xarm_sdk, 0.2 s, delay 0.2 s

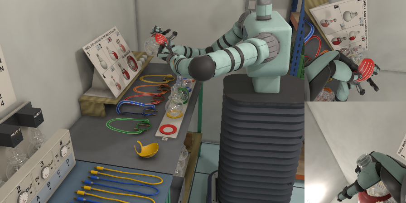R 500 -52 1227, -33 70 64, 93 12 35, 23, tips 13 -9 104, 15 28 62, 5 25 64. L 472 18 1164, 7 -87 49, -79 25 56, 0, tips 11 -34 105, 17 -44 105, 5 -45 104. Base. Camera 261 1410 1596, 18 -87 -47, -98 -18 -5
right.set_servo_cartesian([500.4, -51.6, 1226.7, 28.5, -43.4, -103.1])
right.set_gripper_position(243)
right.move_thumb(13.0, -8.9, 103.7)
right.move_index(15.4, 28.5, 62.4)
right.move_middle(4.5, 25.0, 64.4)
left.set_servo_cartesian([472.0, 18.1, 1163.7, 48.4, -42.0, 35.2])
left.set_gripper_position(0)
left.move_thumb(11.5, -34.1, 104.6)
left.move_index(17.0, -43.8, 105.5)
left.move_middle(5.1, -44.8, 104.4)
base.move(0.0, 0.0, 0.0)

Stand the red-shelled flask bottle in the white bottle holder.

right.set_servo_cartesian([499.0, -50.2, 1227.5, 27.8, -43.1, -102.4])
right.set_gripper_position(252)
right.move_thumb(12.9, -8.9, 103.8)
right.move_index(15.5, 30.0, 58.0)
right.move_middle(4.6, 26.1, 60.3)
left.set_servo_cartesian([476.5, 15.6, 1161.9, 49.4, -42.3, 35.7])
left.move_thumb(16.4, -55.0, 95.8)
left.move_index(16.4, -31.3, 100.2)
left.move_middle(4.5, -36.7, 99.7)
base.move(0.0, -0.1, 0.0)
